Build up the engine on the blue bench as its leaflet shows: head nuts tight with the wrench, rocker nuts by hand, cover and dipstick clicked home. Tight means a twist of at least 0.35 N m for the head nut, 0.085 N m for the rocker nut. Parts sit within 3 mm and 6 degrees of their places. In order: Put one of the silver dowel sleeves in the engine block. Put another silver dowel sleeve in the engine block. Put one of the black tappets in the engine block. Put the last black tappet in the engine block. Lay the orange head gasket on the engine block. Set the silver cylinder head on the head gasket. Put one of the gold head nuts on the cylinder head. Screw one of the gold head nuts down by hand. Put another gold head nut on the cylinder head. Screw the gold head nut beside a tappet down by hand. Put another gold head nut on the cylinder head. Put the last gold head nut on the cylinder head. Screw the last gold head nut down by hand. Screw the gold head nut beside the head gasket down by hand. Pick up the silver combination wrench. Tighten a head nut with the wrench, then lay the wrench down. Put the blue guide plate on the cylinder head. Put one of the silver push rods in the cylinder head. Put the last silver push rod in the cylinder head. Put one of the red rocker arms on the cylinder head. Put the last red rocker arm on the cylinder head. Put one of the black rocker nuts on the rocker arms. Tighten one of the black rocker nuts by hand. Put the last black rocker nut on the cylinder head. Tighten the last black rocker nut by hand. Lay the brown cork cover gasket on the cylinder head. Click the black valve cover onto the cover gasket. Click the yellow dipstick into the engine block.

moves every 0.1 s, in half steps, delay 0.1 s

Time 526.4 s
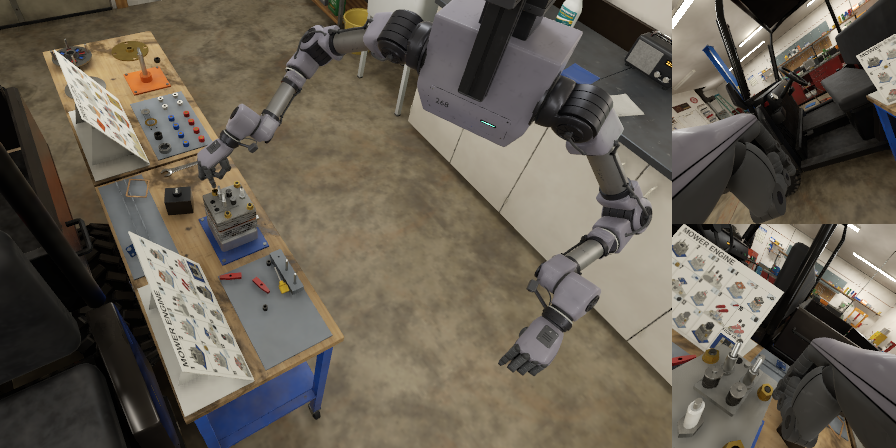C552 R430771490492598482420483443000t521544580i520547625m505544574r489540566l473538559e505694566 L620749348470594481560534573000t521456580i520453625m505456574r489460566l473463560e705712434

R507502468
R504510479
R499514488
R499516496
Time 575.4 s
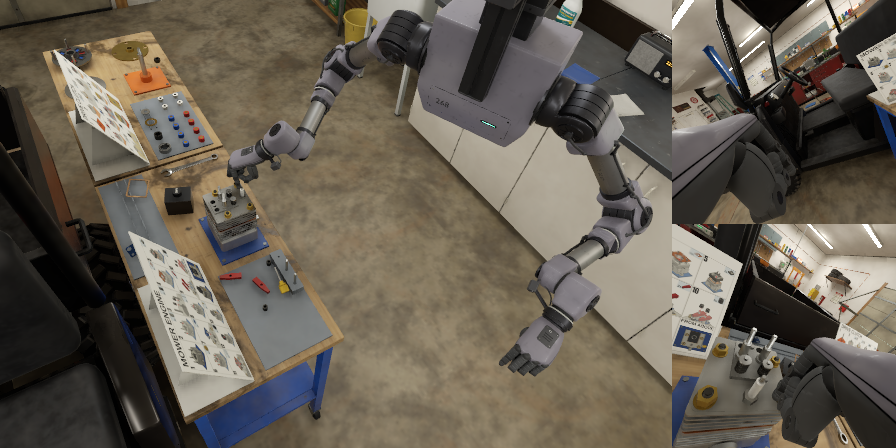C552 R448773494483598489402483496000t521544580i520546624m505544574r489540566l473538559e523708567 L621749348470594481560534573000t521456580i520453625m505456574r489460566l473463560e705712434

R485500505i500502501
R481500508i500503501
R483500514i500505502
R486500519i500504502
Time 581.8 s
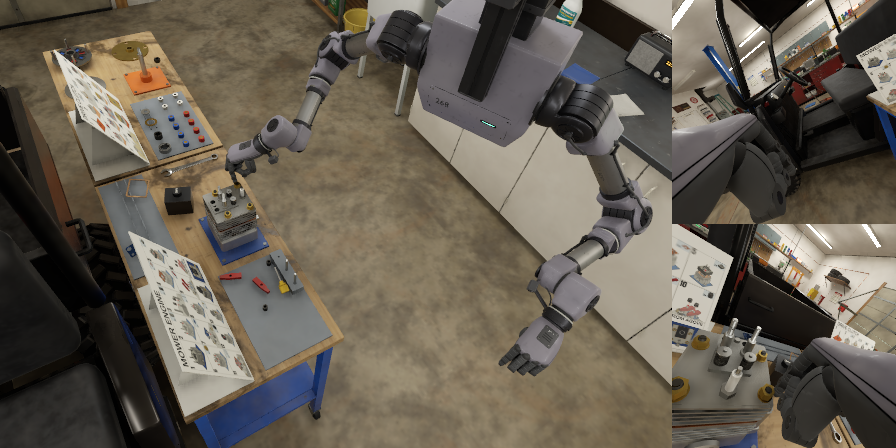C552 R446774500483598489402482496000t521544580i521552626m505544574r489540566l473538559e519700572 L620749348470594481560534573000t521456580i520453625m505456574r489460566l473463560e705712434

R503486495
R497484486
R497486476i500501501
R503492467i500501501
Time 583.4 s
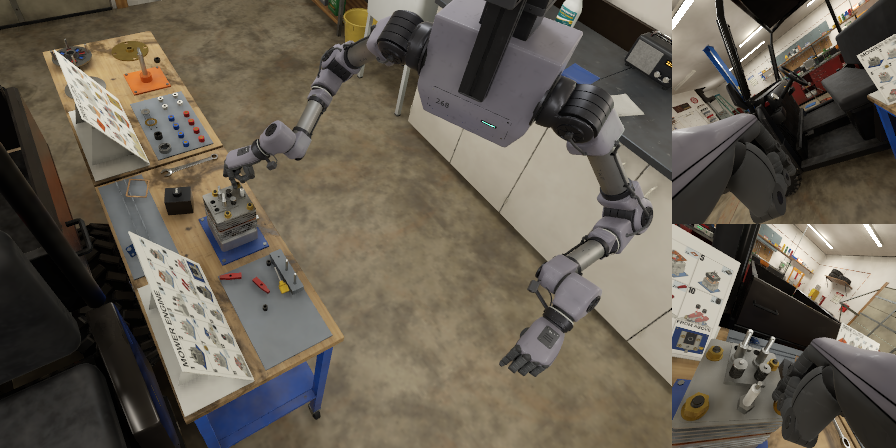C552 R445774494483598488402483496000t521544580i520547624m505544574r489540566l473538559e521707567 L621749347470594481560534573000t521456580i520453625m505456574r489460566l473463560e705712434

R499502523
R502502520
R508502519i500499500
R512500516
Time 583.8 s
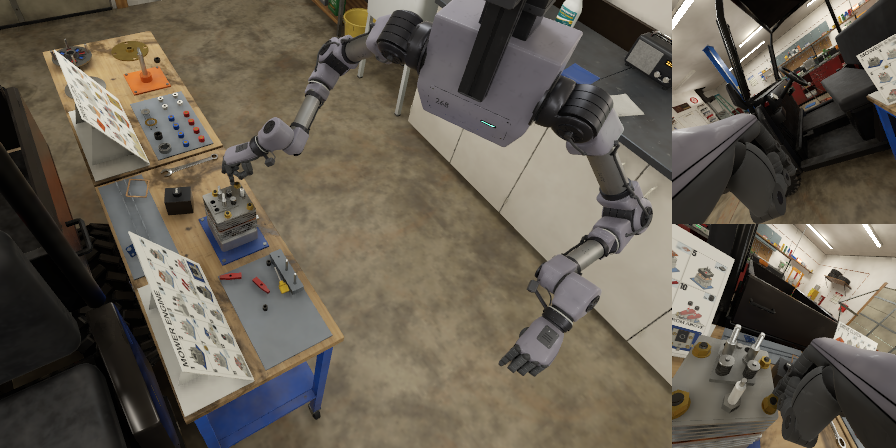C552 R444774498483598489402482496000t521544580i521549625m505544574r489540566l473538559e519703569 L620749348470594481560534573000t521456580i520453625m505456574r489460566l473463560e705712434

R517500511i500498499
R517500504i500496499
R513496503
R509490502i500499500
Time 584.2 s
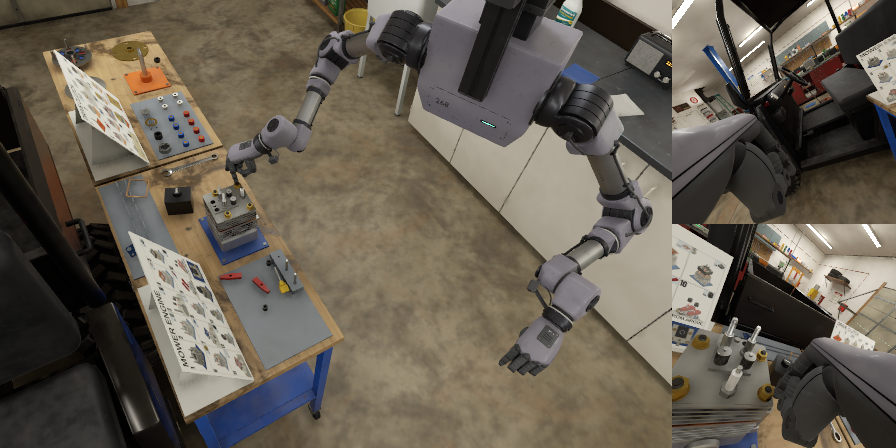C552 R447774501483598489402483496000t521544580i521549625m505544574r489540566l473538559e519700572 L621749348470594481560534573000t521456580i520453625m505456574r489460566l473463560e705712434

R501484496i500497499
R497484486i500498499
R499486476i500499500
R504494469
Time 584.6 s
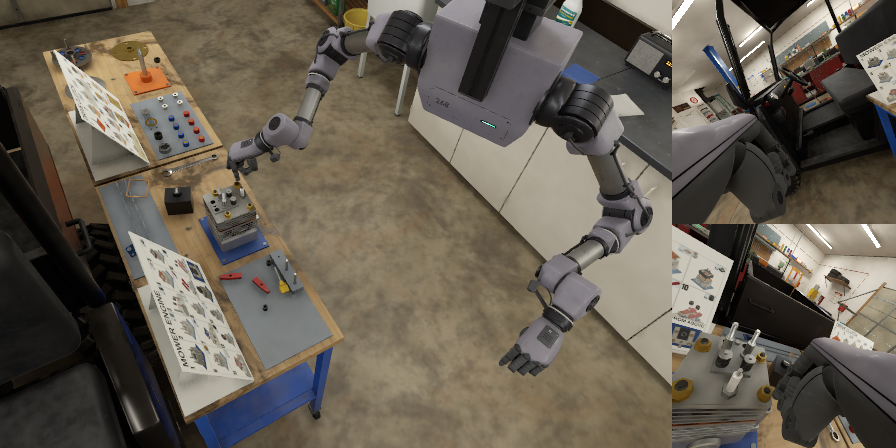C552 R447771500483598489402483496000t521544580i520546624m505544574r489540566l473538559e517697573 L621749348470594481560534573000t521456580i520453625m505456574r489460566l473463560e705712434

R508504470
R510512478
R504516491
R500516498
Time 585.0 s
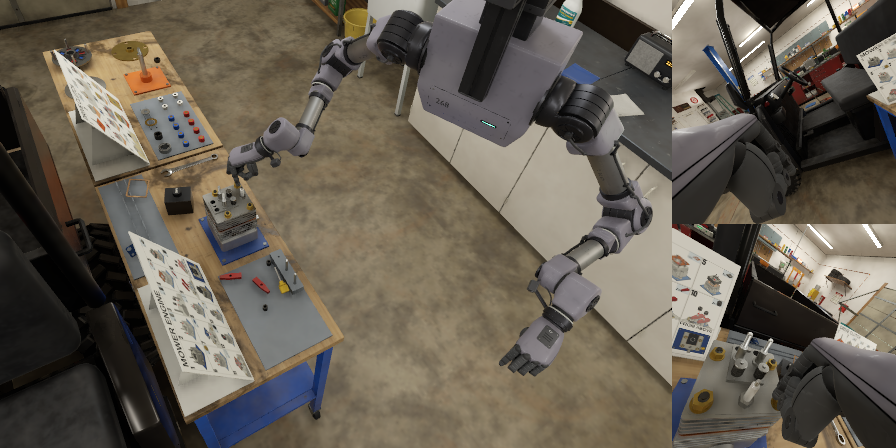C552 R449771494483598489402483496000t521544580i520547624m505544574r489540566l473538559e522705568 L621749348470594481560534573000t521456580i520453625m505456574r489460566l473463560e705712434

R496512501
R493506504
R489502504
R485500505
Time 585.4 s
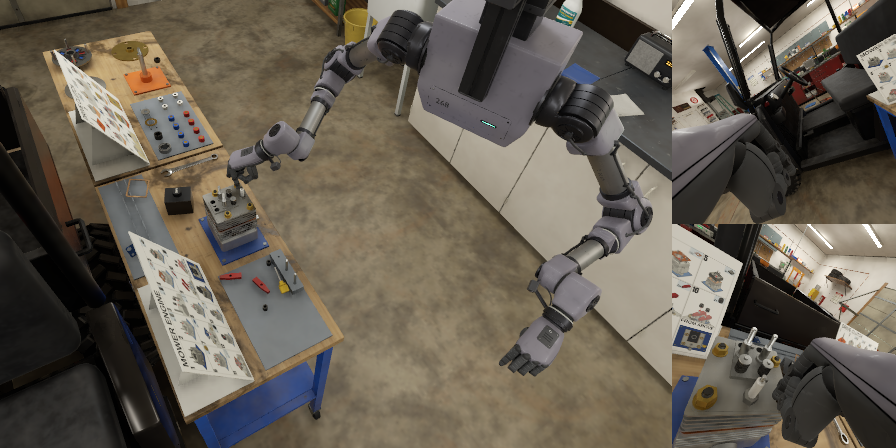C552 R448774494483598489402483496000t521544580i520546624m505544574r489540566l473538559e523708567 L621749348470594481560534573000t521456580i520453625m505456574r489460566l473463560e705712434

R484500510i500502501
R483500514i500506502
R484500520
R489500523i500505502
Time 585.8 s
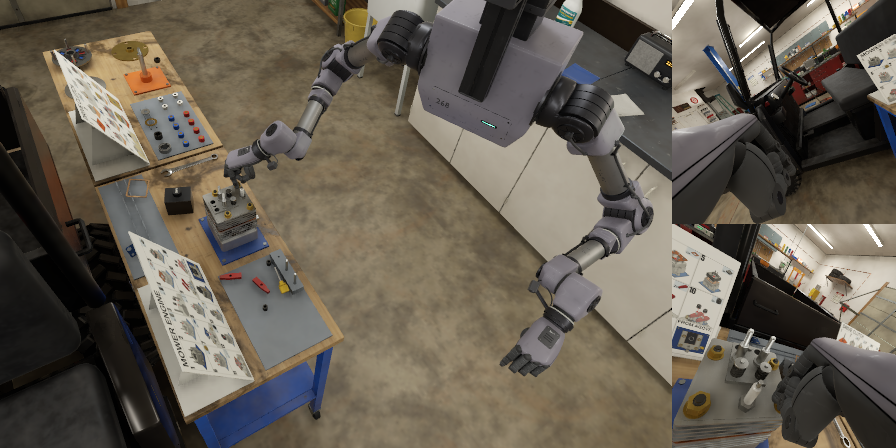C552 R446774494483598488402483496000t521544580i520544623m505544574r489540566l473538559e521707567 L621749347470594481560534573000t521456580i520453625m505456574r489460566l473463560e705712434

R497502525i500505502
R505502522i500503501
R508502517i500499500
R509500512i500498499
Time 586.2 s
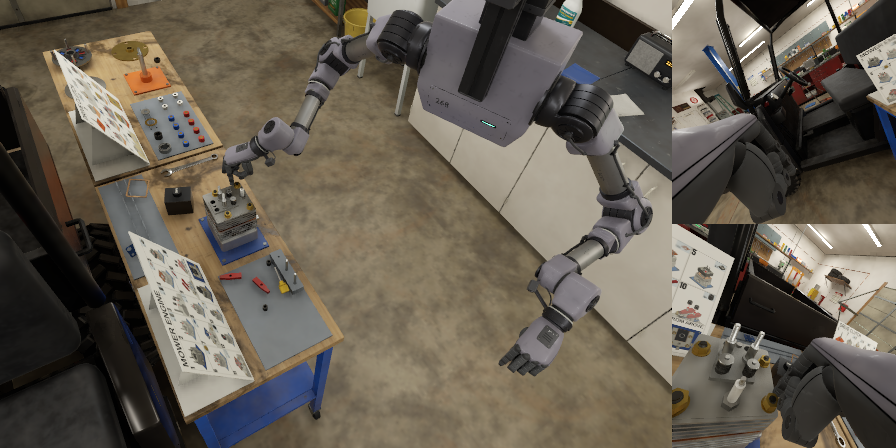C552 R444774498483598489402483496000t521544580i521551626m505544574r489540566l473538559e519703570 L620749348470594481560534573000t521456580i520453625m505456574r489460566l473463560e705712434

R512500508i500498499
R515500505i500499500
Ri500496499
R506502501i499493498
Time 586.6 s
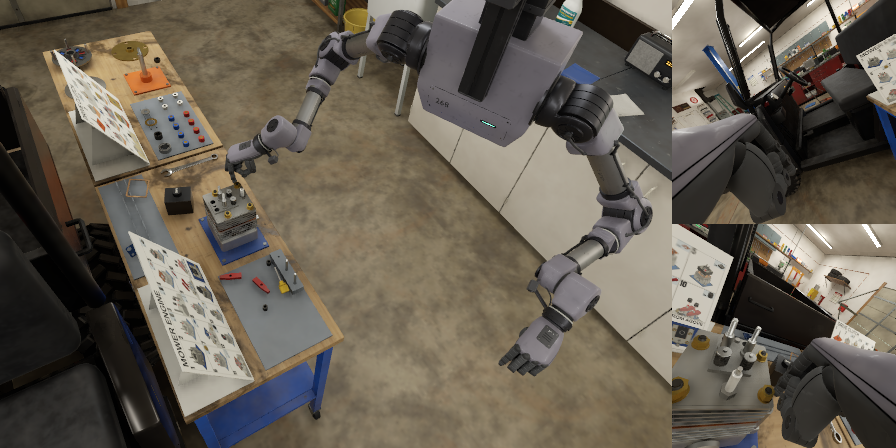C552 R446774500483598489402482496000t521544580i521553626m505544574r489540566l473538559e519700572 L620749348470594481560534573000t521456580i520453625m505456574r489460566l473463560e705712434

hold
Ri500494498
Ri500497499
hold
